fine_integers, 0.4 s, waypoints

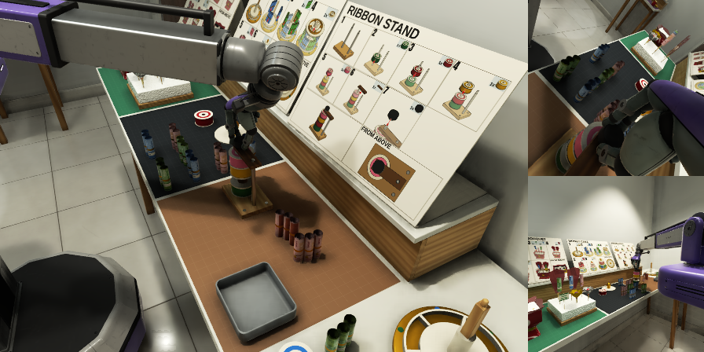R 646 -291 155, 0 1 -100, -32 95 1, 20, tips 19 29 121, 28 63 123, 8 66 122, -8 29 64, -17 31 56. Base. Camera 444 -988 616, 27 74 -61, 94 -35 0
64636,-29138,15523,-5128,30954,99,2044,1901,2921,12110,2815,6295,12285,799,6634,12217,-793,2867,6389,-1727,3089,5617,0,0,0

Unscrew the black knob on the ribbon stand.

64552,-29232,15701,-5051,31051,76,457,2170,5988,10696,2023,4014,11490,523,4774,11417,-868,2920,6262,-1627,3089,5618,3,-6,-1
